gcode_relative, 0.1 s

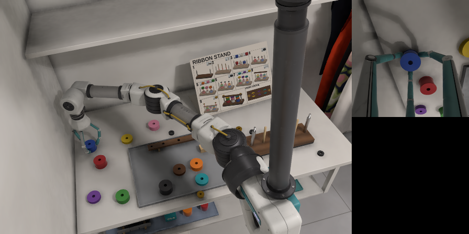R 544 -695 18, 0 0 -100, -71 70 0, 49, tips 0 -31 199, 27 16 199, -27 16 199. Base. Camera 382 375 1133, -18 -69 -70, -95 31 -7

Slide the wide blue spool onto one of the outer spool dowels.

G91 G1 X-1.9 Y0.6 Z3.9 A0.0 B0.0 C0.0 S33.4
M100 (index) 1.2 0.9 0.0
